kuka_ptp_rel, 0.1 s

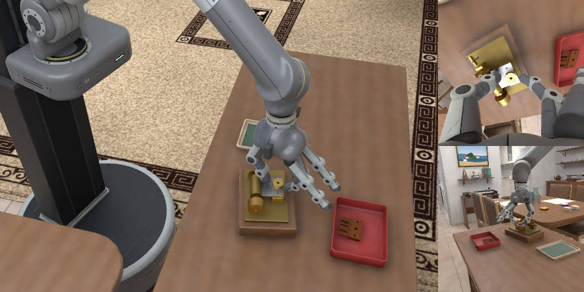R joints -2 43 -3 87 -12 54 -17, 711 5 93, 7 0 -100, 100 2 7, 36, tips 0 -32 176, 30 124 157, 0 27 178, -30 125 157. Torso joints 730. Camera 977 -684 898, -38 61 -69, 85 53 0

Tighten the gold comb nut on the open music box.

PTP_REL {A1 1.73, A2 0.21, A3 2.02, A4 -0.41, A5 -1.16, A6 0.57, A7 -6.46}
GRIP(36.3)
